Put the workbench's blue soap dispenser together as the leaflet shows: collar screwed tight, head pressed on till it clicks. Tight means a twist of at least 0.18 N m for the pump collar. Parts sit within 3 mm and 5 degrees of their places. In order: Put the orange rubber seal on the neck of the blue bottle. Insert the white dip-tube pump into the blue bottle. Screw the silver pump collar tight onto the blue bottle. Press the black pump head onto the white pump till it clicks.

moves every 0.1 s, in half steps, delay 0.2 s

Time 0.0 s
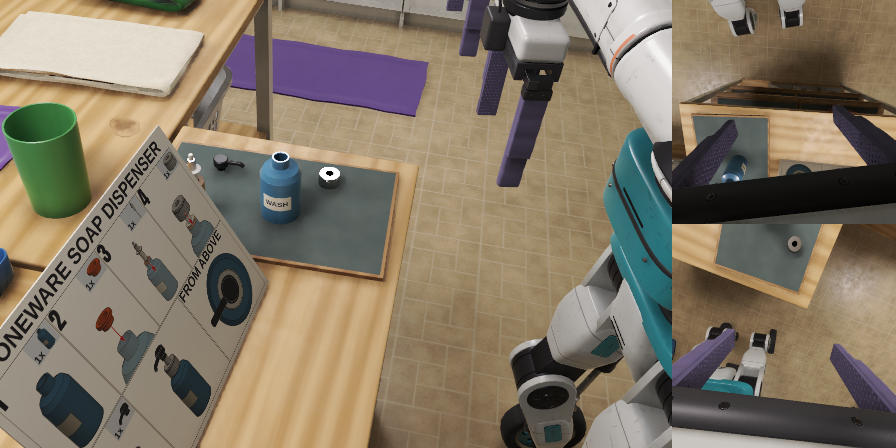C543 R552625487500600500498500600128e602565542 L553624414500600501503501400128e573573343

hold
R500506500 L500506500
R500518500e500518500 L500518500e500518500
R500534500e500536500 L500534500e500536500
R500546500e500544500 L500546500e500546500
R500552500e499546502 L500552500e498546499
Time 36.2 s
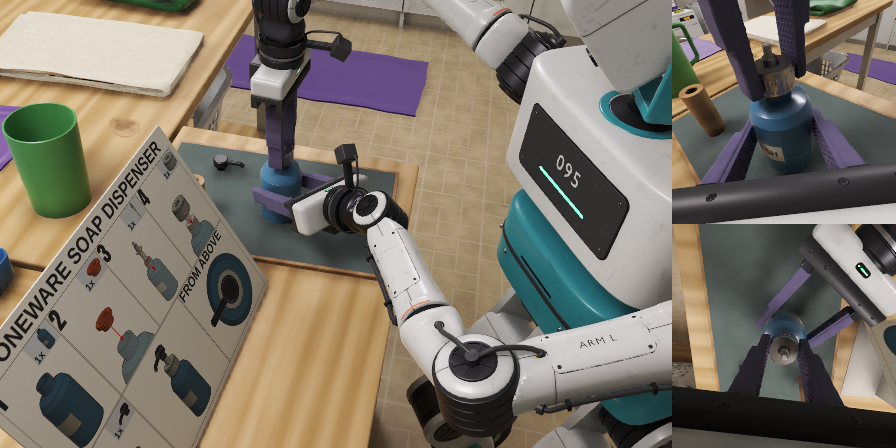C543 R486674466500600500454500411037e527612529 L483691469441541570576500564067e545655351

R500504500500612500500
R500504500500612500500
R500504500500612500500e503492499
R500504500500612500500
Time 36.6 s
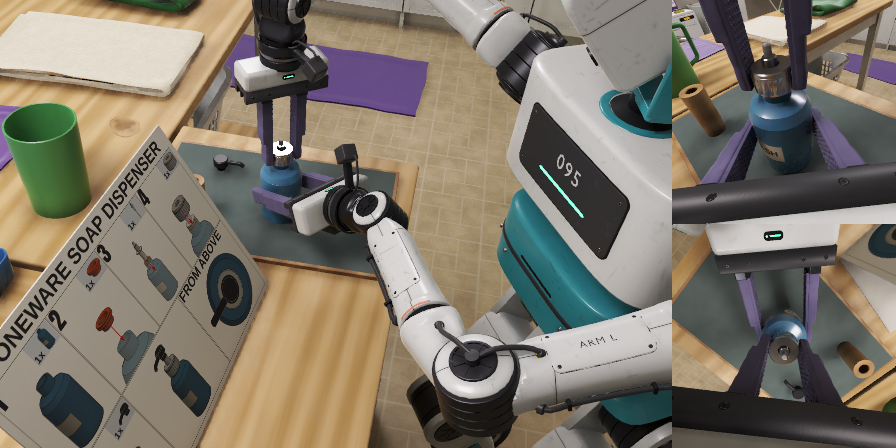C543 R486674466500600500403500474037e527611528 L483691469441541570576500564067e545655351

R500504500500610500500
R500504500500610500500e502490497
R500504500500612500500
R500504500500612500500
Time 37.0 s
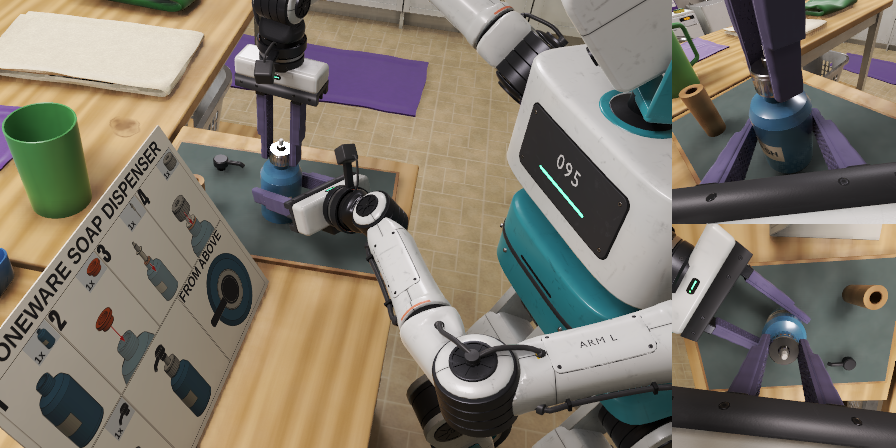C543 R486674466500600500415500553037e528609528 L483691469441541570577500564067e545655351

R500504500500612500500e504488498
R500504500500612500500
R500502500500612500500e499506502
R500502500500610500500
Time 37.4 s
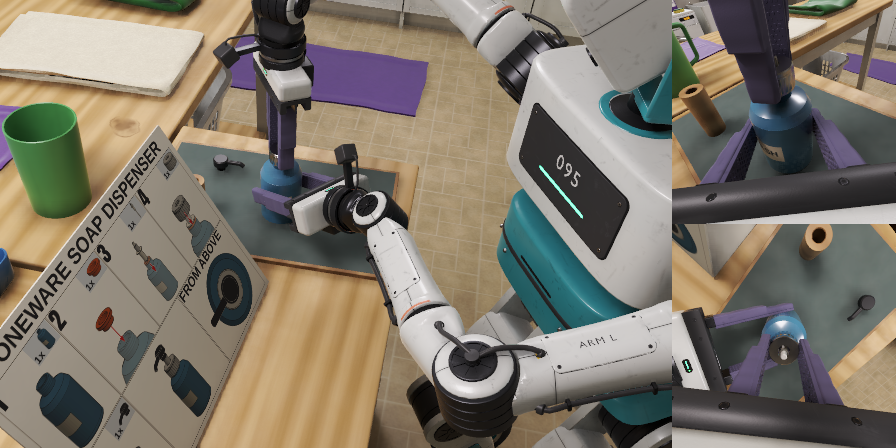C543 R486674466500600500482500598037e529607528 L483691469441541570577500564067e545655351

R500502500500610500500
R501502498500610500500
R501502498500610500500
R500502500500610500500
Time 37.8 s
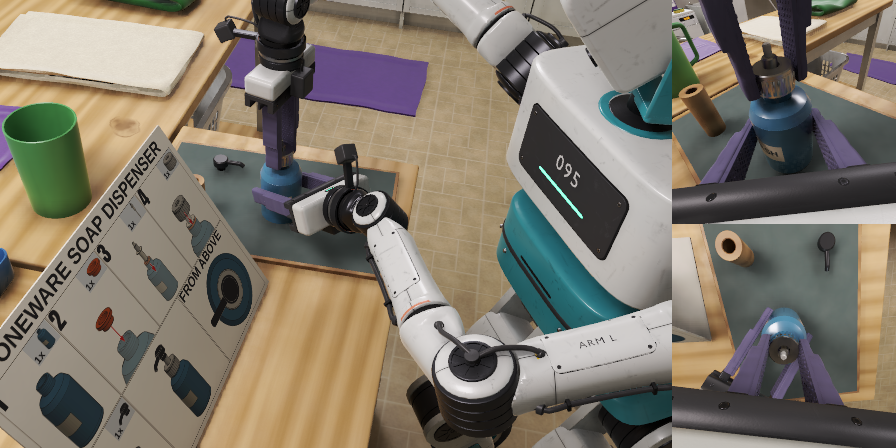C543 R486674466500600500560500580037e528608528 L483691469441541570577500564067e545655351

R500502500500610500500
R500502500500610500500
R501502498500604500500
R500502500500564500500
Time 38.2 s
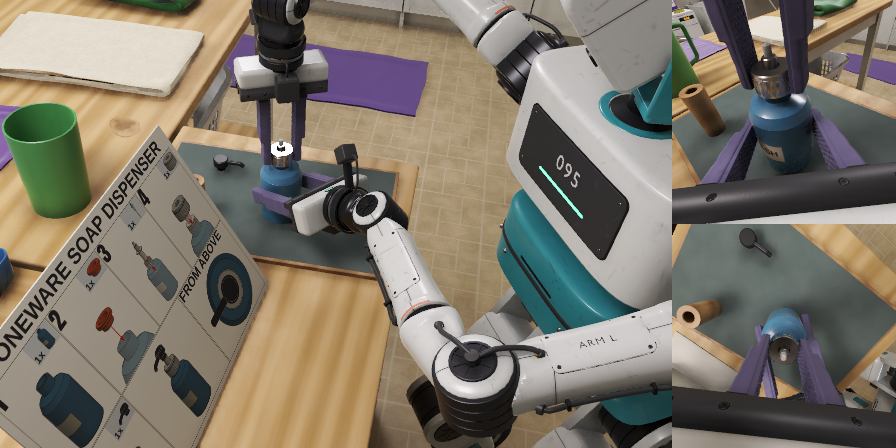C543 R486674466500600500600500499037e529607528 L483691469441541570577500564067e545655351

R498502499500522500500
R498500499500504500500
hold
R500502500500500500514
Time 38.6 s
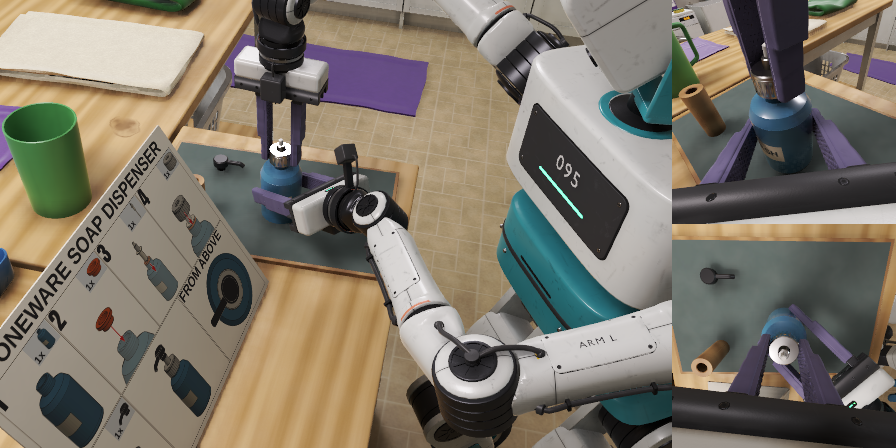C543 R486674466500600500596500471037e529607528 L483691469441541570577500564067e545655351

R500502500500500500511
hold
hold
R500500500500492500500
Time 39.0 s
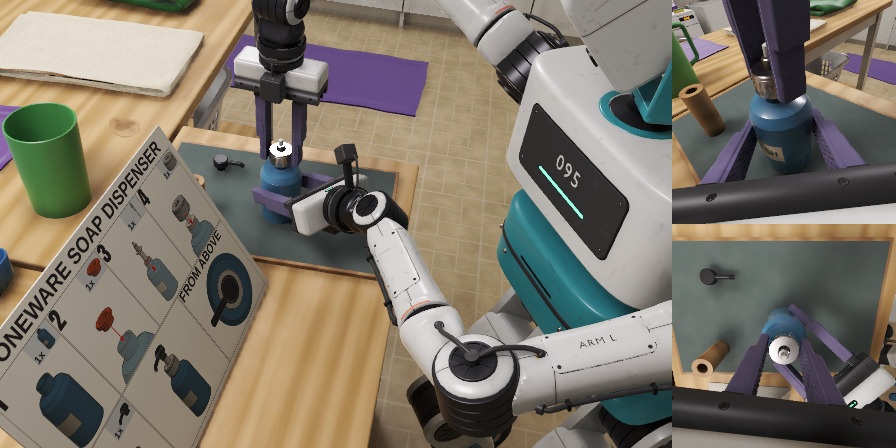C543 R486674466500600500596500471048e529607528 L483691469441541570577500564067e545655351

R500498500500454500500e500498500
R500500500500414500500
R501500498500394500500
R500500500500390500500e499506502
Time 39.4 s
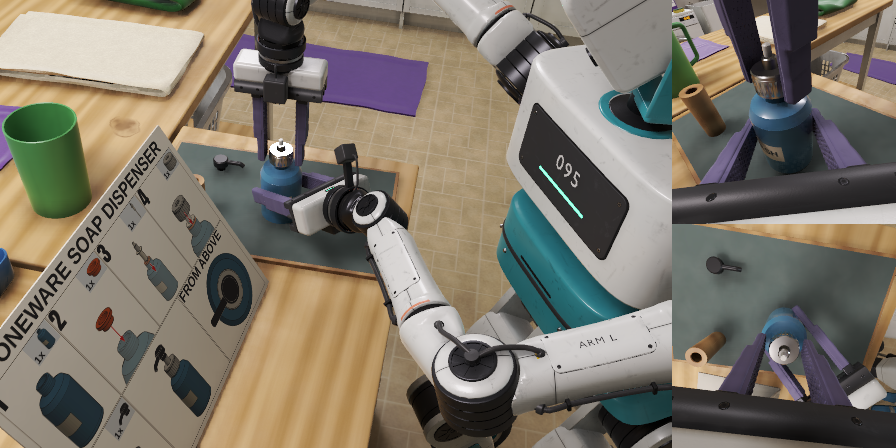C543 R486674466500600500600500504048e528607528 L483691469441541570576500564067e545655351

R500500500500390500500
R500500500500392500500
R500500500500392500500e497508501
R500500500500390500500
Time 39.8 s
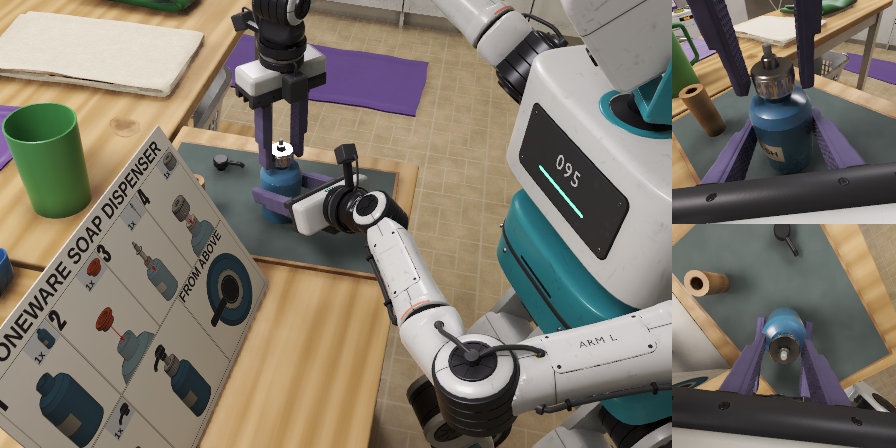C543 R486674466500600500565500576048e528610528 L483691469441541570576500564067e545655351

R500500500500390500500
R500500500500390500500e497504498
R500500500500392500500
R500500500500392500500
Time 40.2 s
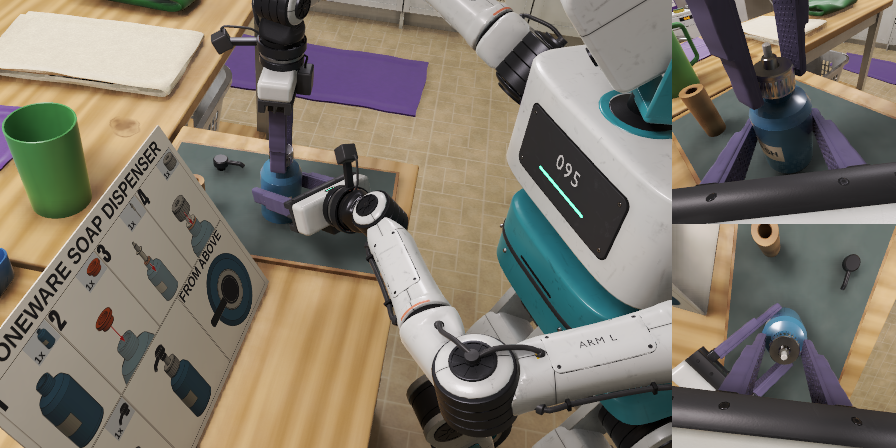C543 R486674466500600500489500599048e527611528 L483691469441541570576500564067e545655351

R500500500500390500500e498504499
R500500500500390500500
R500500500502390501500
R499500502502392501500
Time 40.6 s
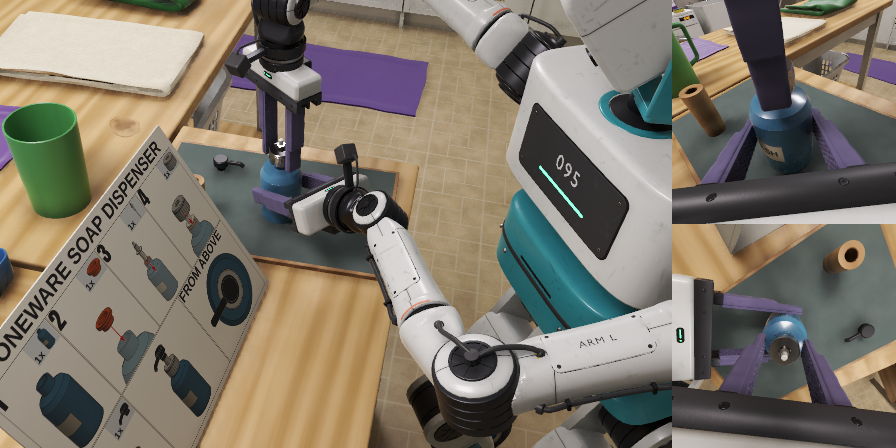C543 R486674466500600500414500551048e527613529 L483691469441541570577500564067e545655351

R500500500500392500500e501502503
R500500500500390500500
R500500500500390500500
R500500500500390500500e498504499
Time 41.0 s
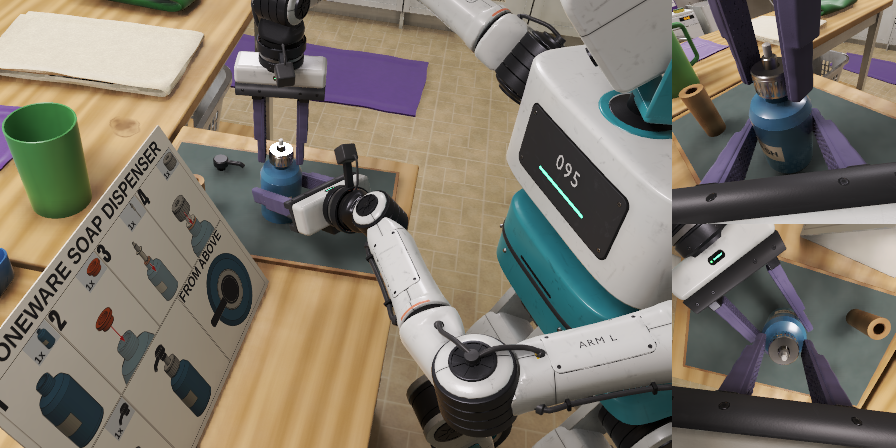C543 R486674466500600500402500482048e527614529 L483691469441541570576500564067e545655351

R500500500500390500500
R500500500500392500500
R500500500500392500500
R500500500500390500500e498502499
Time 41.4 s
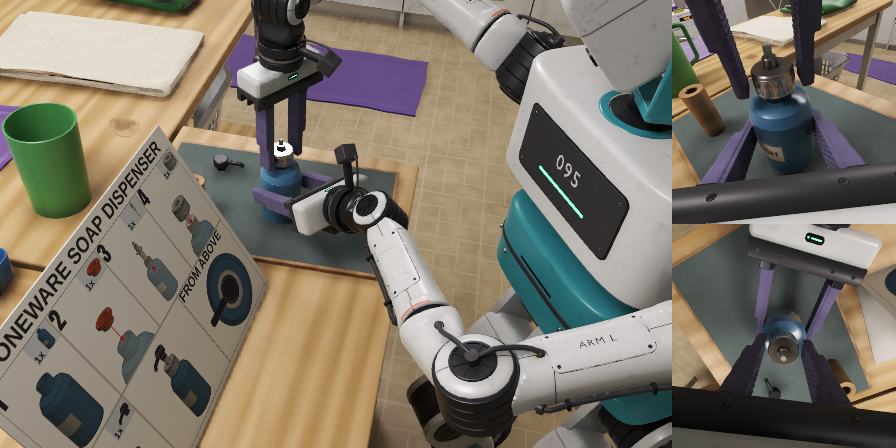C543 R486674466500600500447500415048e526615529 L483691469441541570576500564067e545655351

R500500500500390500500
R500500500500390500500
R500500500500392500500e501504503
R500500500500398500500
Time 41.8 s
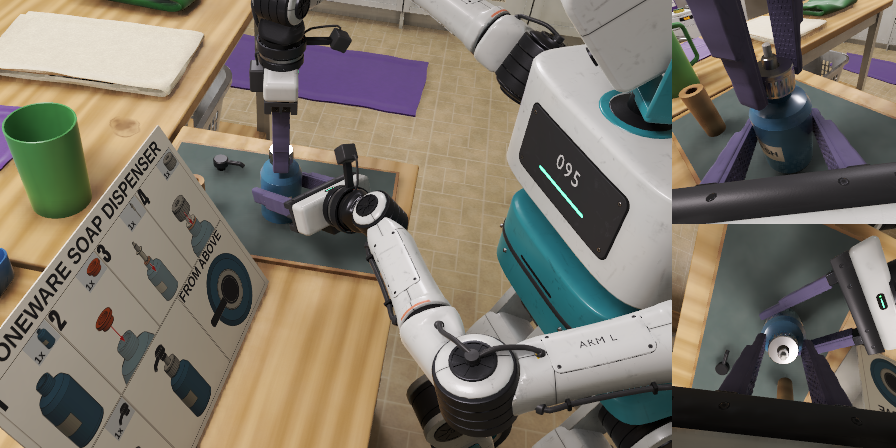C543 R486674466500600500526500403048e526617529 L483691469441541570576500564067e545655351

R500500500500436500500
R500502500500478500500
R500500500
R500500500500500500494
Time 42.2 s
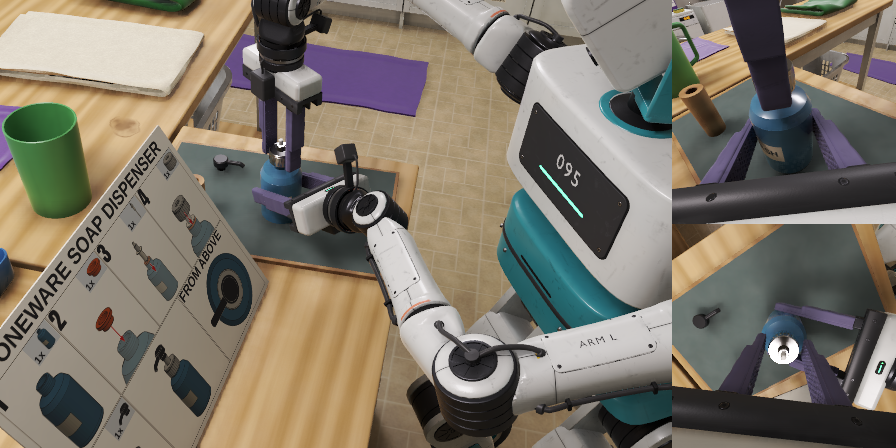C543 R486674466500600500568500427048e525617529 L483691469441541570576500564067e545655351

hold
hold
R500500500500500500494
hold
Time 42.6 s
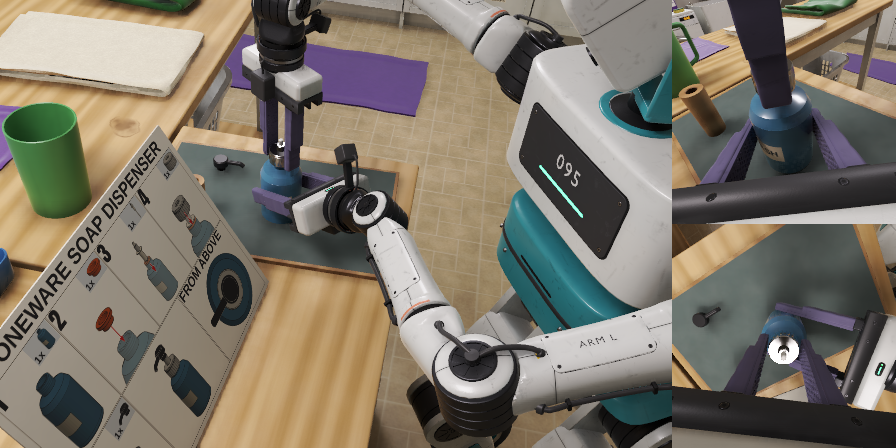C543 R486674466500600500568500427038e525617529 L483691469441541570576500564067e545655351

R500500500498500499494
hold
hold
R501500498500508500500
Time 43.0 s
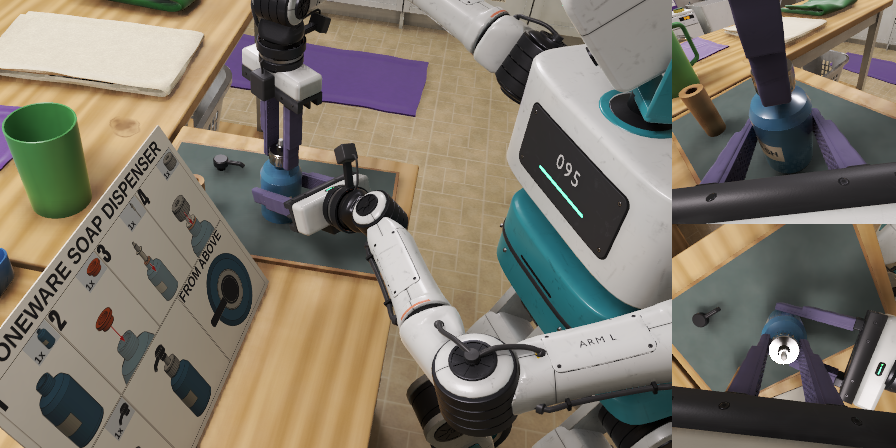C543 R486674466500600500568500427037e526617529 L483691469441541570577500564067e545655351

R501500498500546500500
R500500500500586500500e503490499
R500500500500606500500
R501500498500610500500
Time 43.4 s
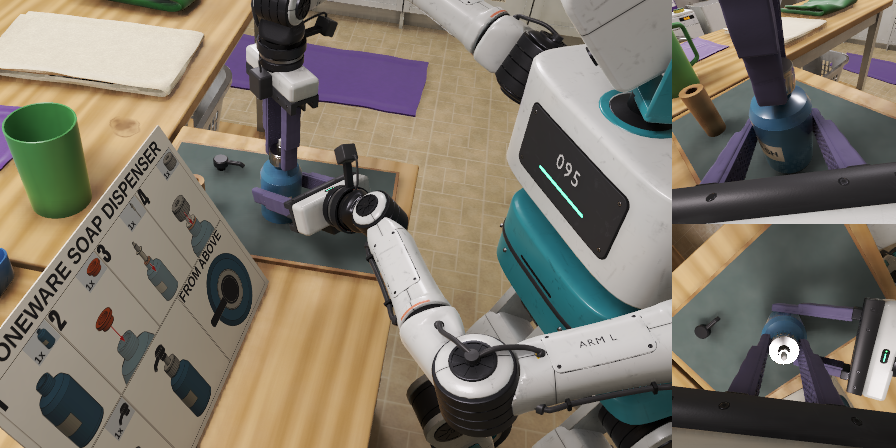C543 R486674466500600500541500409037e526617529 L483691469441541570577500564067e545655351

R501500498500610500500
R501500498500610500500e503490499
R501500498500608500500
R501500498499608502500
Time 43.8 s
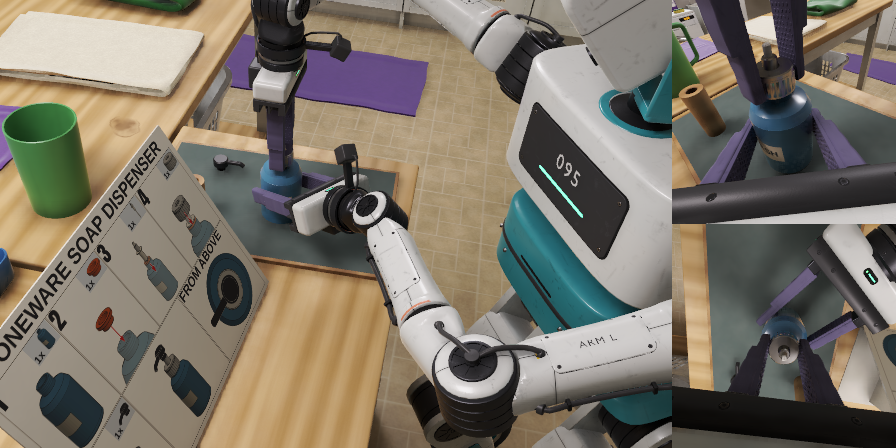C543 R486674466500600500460501408037e526615529 L483691469441541570577500564067e545655351

R500500500499610502500
R500500500500610500500e503490499
R498500499500610500500
R499500497500610500500
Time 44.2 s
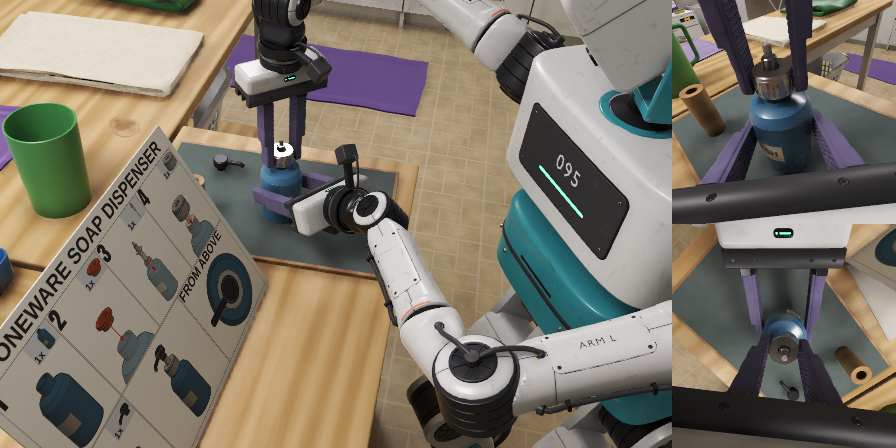C543 R486674466500600500406500466037e526614529 L483691469441541570576500564067e545655351

R501500498500610500500e501494498
R501500498499608502500
R500500500499608502500
R498500499500610500500e501490498
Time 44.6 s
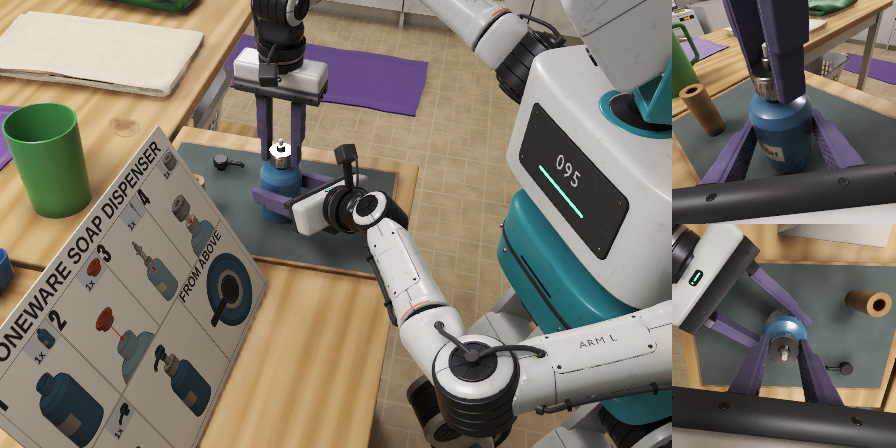C543 R486675466500600500411500546037e527613529 L483691469441541570576500564067e545655350

R498500499500610500500
R500500500500610500500
R500500500500610500500e503494499
R500500500500610500500
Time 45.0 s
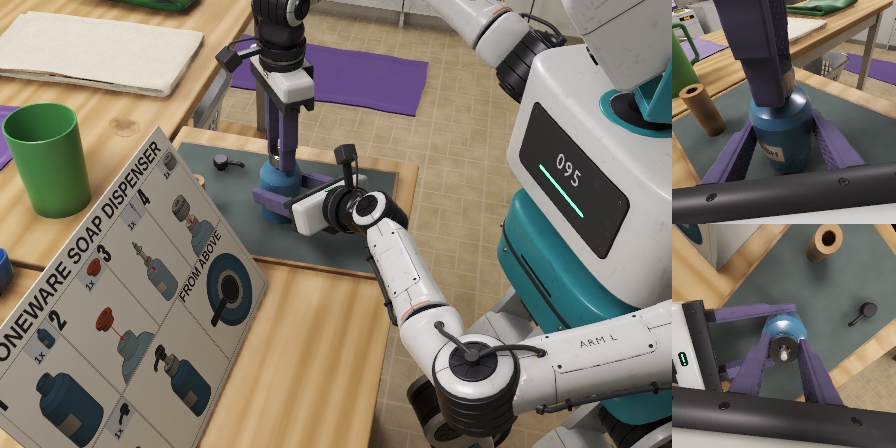C543 R486675466500600500484500599037e527612529 L483691469441541570576500564067e545655351

R500500500500608500500e502488497
R500500500500608500500
R500500500500610500500
R500500500500610500500e502490497
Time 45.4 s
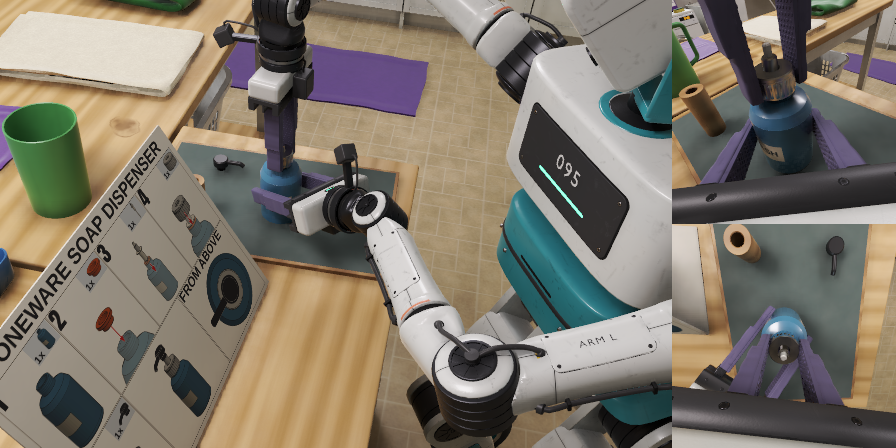C543 R486675466500600500552500585037e528610528 L483691469441541570576500564067e545655351

R500500500500610500500
R500500500500610500500
R500500500500610500500e502490497
R500500500500602500500
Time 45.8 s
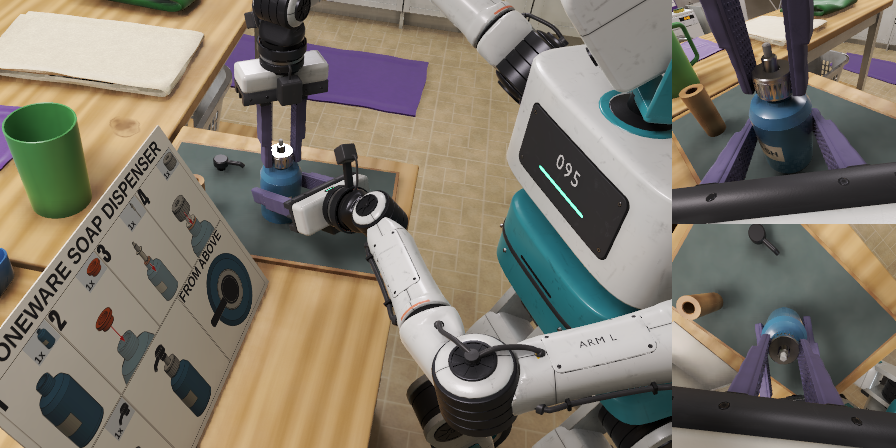C543 R486675466500600500600500509037e528609528 L483691469441541570576500564067e545655351

R500500500500564500500
hold
hold
R500500500500500500500
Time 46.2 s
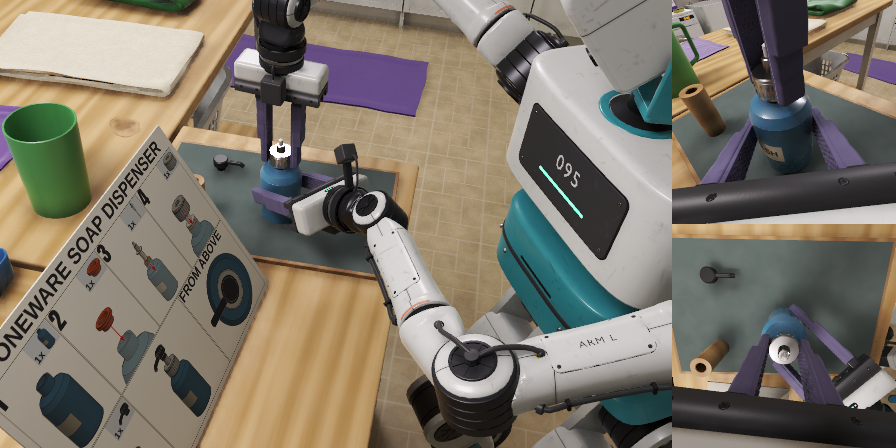C543 R486675466500600500596500471037e529607528 L483691469441541570577500564067e545655351

R500500500500500500514
R500500500500500500511
hold
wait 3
R500500500500492500500
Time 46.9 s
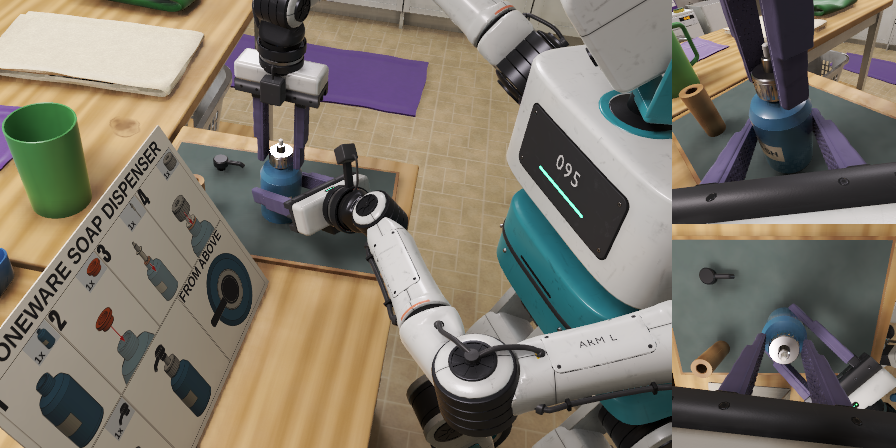C543 R486675466500600500596500471048e529607528 L483691469441541570576500564067e545655351

R500500500500454500500
R500500500500414500500e499504502
R500500500500394500500
R502500501500392500500
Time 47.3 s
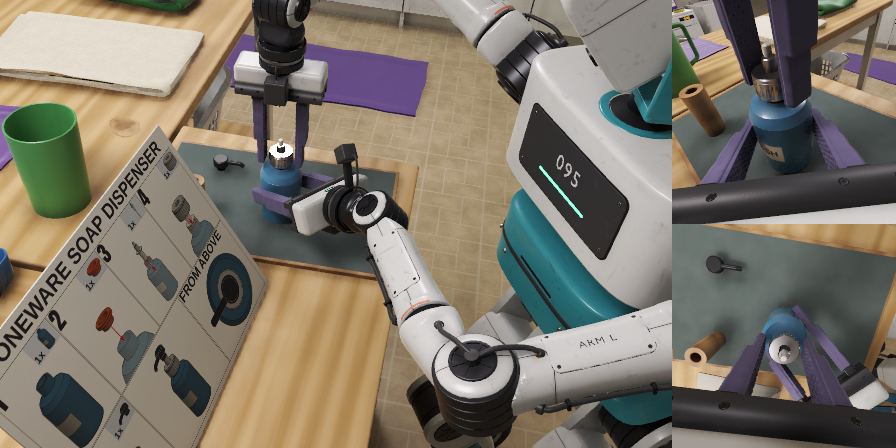C543 R486675466500600500600500504048e528608528 L483691469441541570576500564067e545655351

R502500501501392498500e497506501
R500500500500390500500
R498500499500390500500
R500500500500390500500e498504499
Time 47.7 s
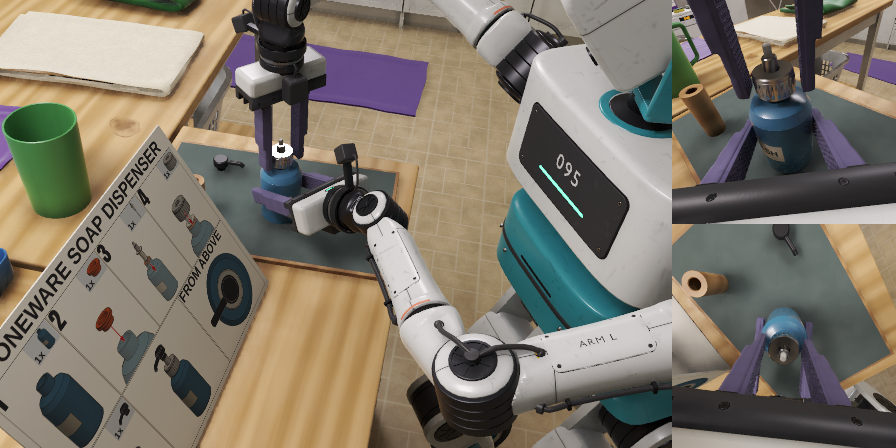C543 R486675466500600500565500576048e528610528 L483691469441541570576500564067e545655351

R500500500500390500500
R500500500500392500500
R502500501500392500500
R500500500500390500500e498502499
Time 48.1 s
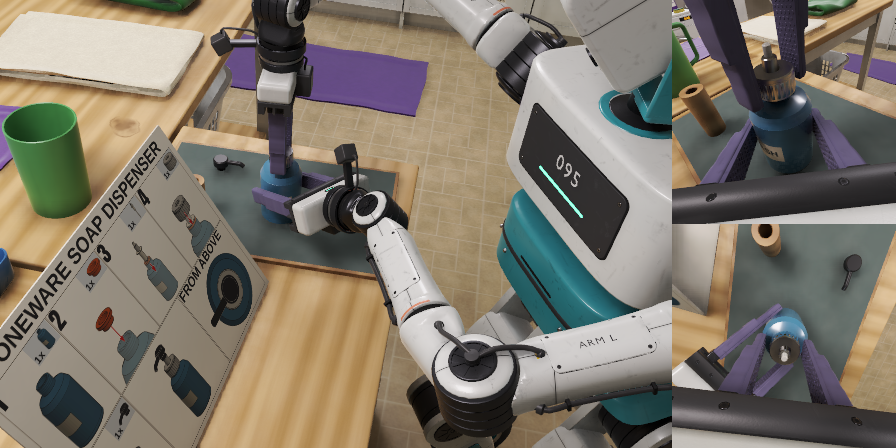C543 R486675466500600500489500599048e527612528 L483691469441541570576500564067e545655351

R500500500502390501500
R500498500502390501500
R500500500500390500500e499506502
R500500500500392500500
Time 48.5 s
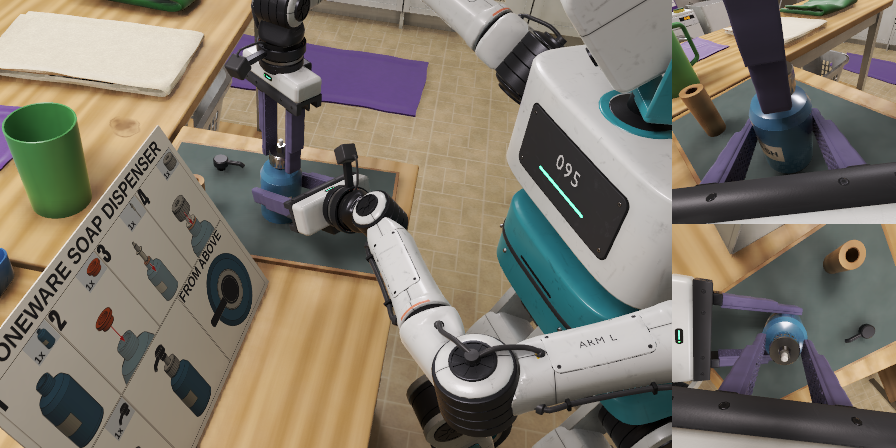C543 R486675466500600500414500551048e527613528 L483691469441541570576500564067e545655351

R500500500500392500500
R500500500500390500500e501504503
R500500500500390500500
R500500500500392500500
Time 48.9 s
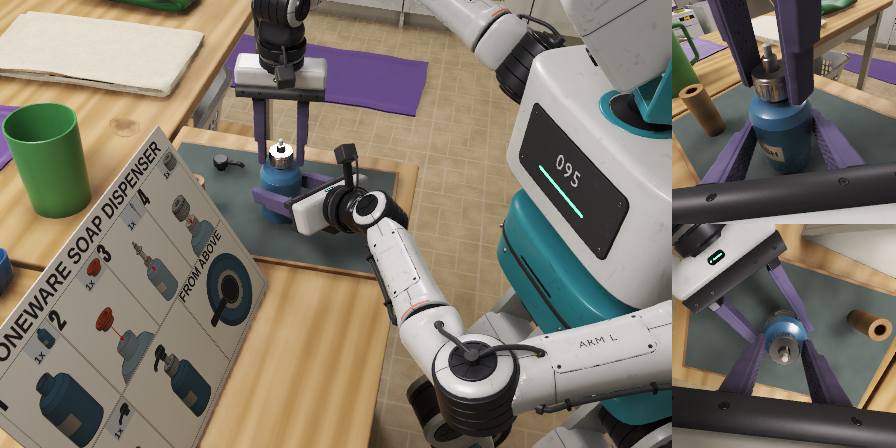C543 R486675466500600500402500482048e526614529 L483691469441541570576500564067e545655351

R500502500500392500500e501504503
R499500502500390500500
R500498500500390500500
R500500500500390500500
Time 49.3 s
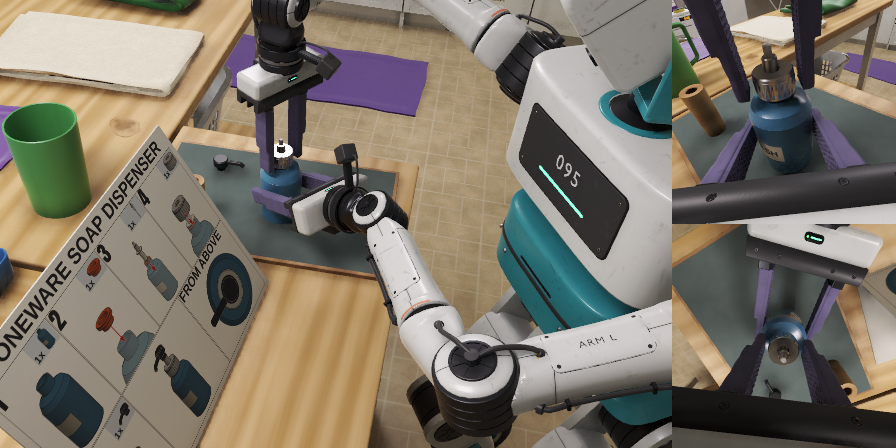C543 R486675466500600500447500415048e526615529 L483691469441541570576500564067e545655351

R500500500499390502500e500502500
R500500500500392500500
R500500500500392500500
R500500500500398500500e498504499
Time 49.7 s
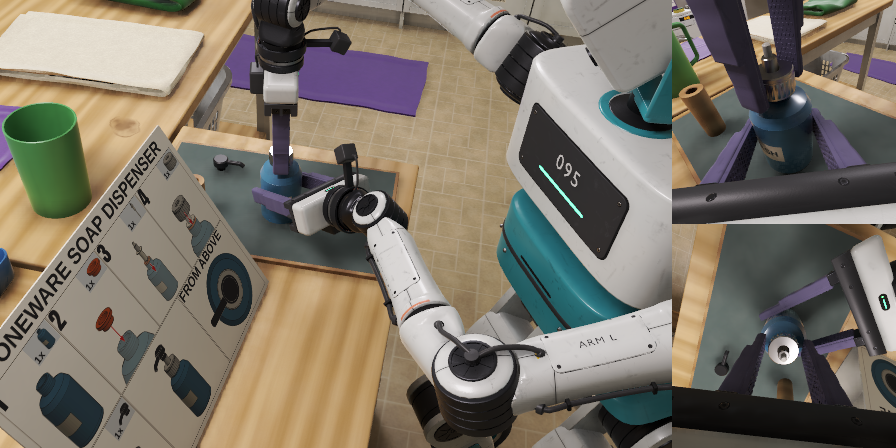C543 R486675466500600500526500403048e526616529 L483691469441541570576500564067e545655351

R500500500500436500500
R500500500500476500500
hold
R500500500500502500494
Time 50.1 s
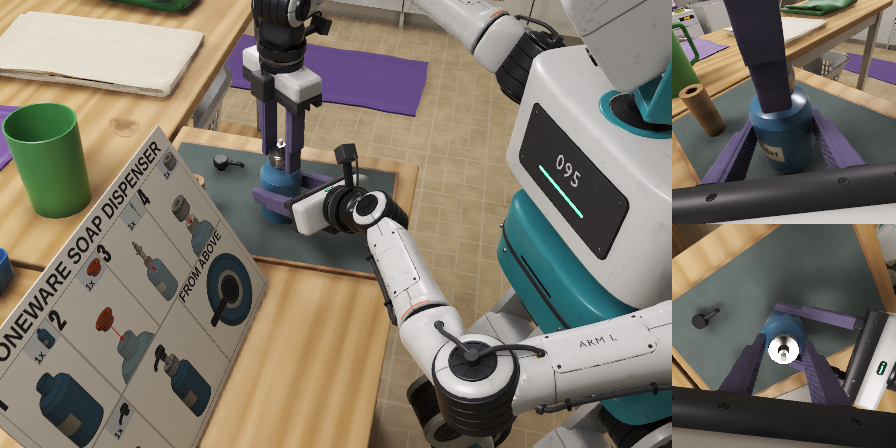C543 R486675466500600500569500427048e526617529 L483691469441541570576500564067e545655351

hold
hold
hold
hold
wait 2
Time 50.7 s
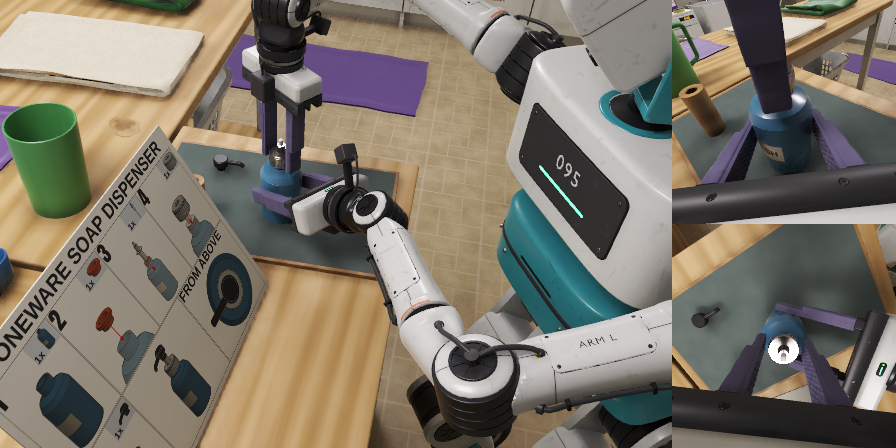C543 R486675466500600500568500427048e526617529 L483691469441541570576500564067e545655351

R500500500500500500494
hold
R500500500500500500494
hold
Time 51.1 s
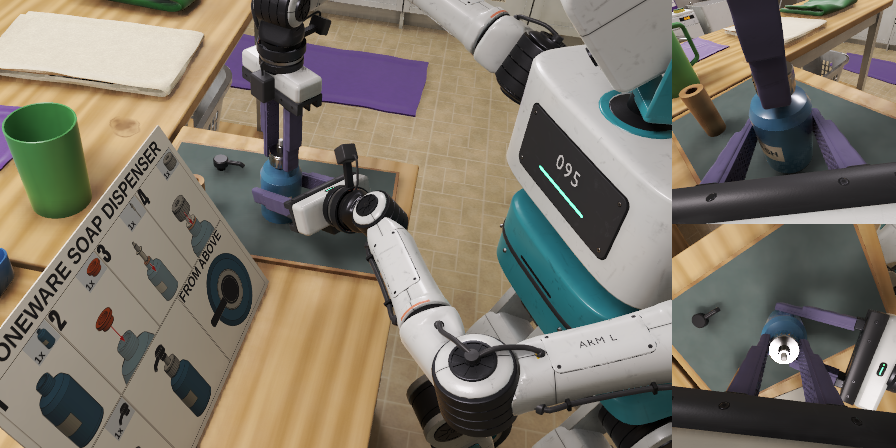C543 R486675466500600500568500427037e526617529 L483691469441541570576500564067e545655351

hold
R500500500500506500500
R500500500500544500500
R500500500500586500500
R500500500500606500500e503492502
R501500498500610500500
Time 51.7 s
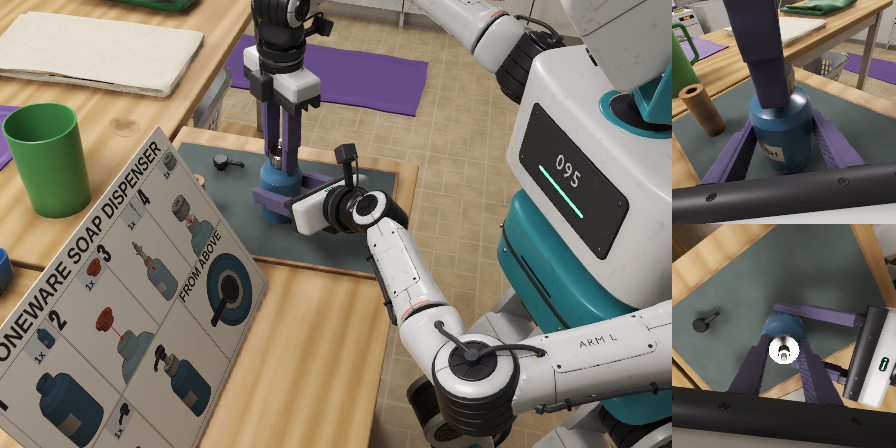C543 R486675466500600500550500413037e525617529 L483691469441541570577500564067e545655351

R501500498500610500500
R501500498500608500500e503494502
R501500498500608500500
R501500498500608500500
